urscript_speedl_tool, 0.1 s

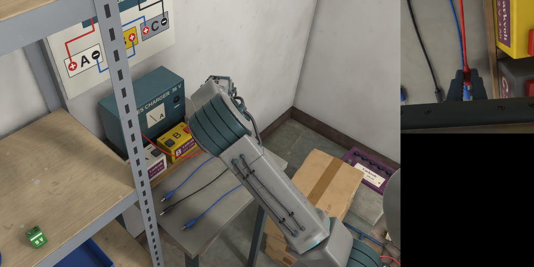R 48 858 792, 0 100 0, -64 0 76, 12. Base. Camera 907, 0 72 70, 100 1 0

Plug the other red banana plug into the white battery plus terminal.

speedl(in_tool([0.000, 0.000, 0.000, 0.00, 0.00, 0.00]), a=5)
rq_move(255)
set_base([0.000, 0.000, 0.00])
